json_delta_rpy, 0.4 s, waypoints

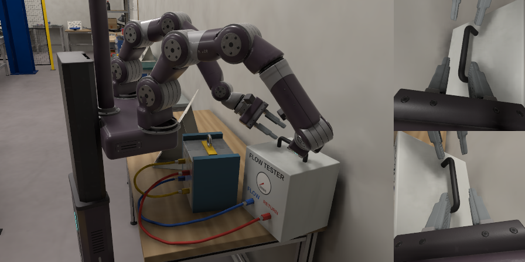R 419 -422 307, 56 69 -47, 65 0 76, 34. L 420 -318 306, 58 -66 -49, -65 -1 -76, 34. Base. Camera -245 -1050 674, 42 83 -37, 90 -44 2

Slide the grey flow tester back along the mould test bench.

{"right": {"position": {"x": 17.2, "y": 17.8, "z": -24.4}, "rotation": {"roll": 0.0, "pitch": 0.0, "yaw": -0.1}}, "left": {"position": {"x": 15.7, "y": -17.9, "z": -21.7}, "rotation": {"roll": 0.0, "pitch": -0.4, "yaw": -0.5}}, "base": {"forward": -0.1, "left": 0.0, "turn_left": 0.0}}
